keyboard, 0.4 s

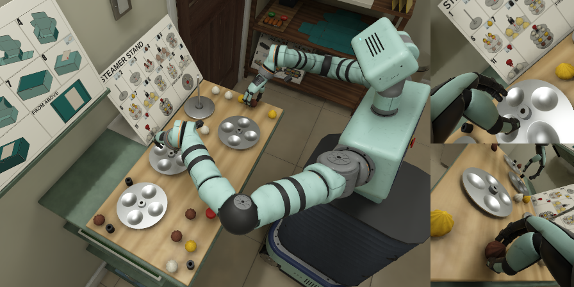R 164 911 875, 0 100 0, -85 0 -53, 28, tips 13 19 104, 20 60 105, 5 60 105. L -147 862 611, 6 99 12, 89 0 -47, 41, tips 12 -13 104, 20 -67 105, 5 -66 105. Base. Camera 1795, 1 81 59, 100 -1 0

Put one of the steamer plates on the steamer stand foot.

R> a6 r33 w19 e2 x15 index -1 -2 0 middle 0 -2 0 L> d2 w9
